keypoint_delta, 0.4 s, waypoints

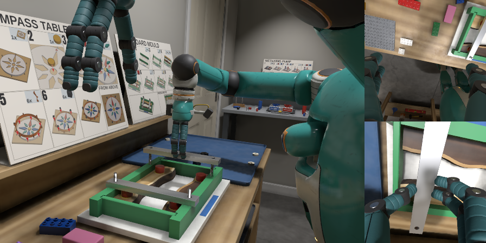R 7 242 805, 0 100 -1, -15 -1 -99, 22, tips 0 -21 144, 12 21 146, -12 16 146. L -94 19 393, 0 100 0, 20 0 98, 126, tips 0 75 145, 12 -74 147, -12 -74 147. Base. Camera 1218, 1 19 98, 100 -5 0

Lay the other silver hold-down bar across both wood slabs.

R498503500498501487502501514t500531484i500475490m500474487 L500500500 B500500500
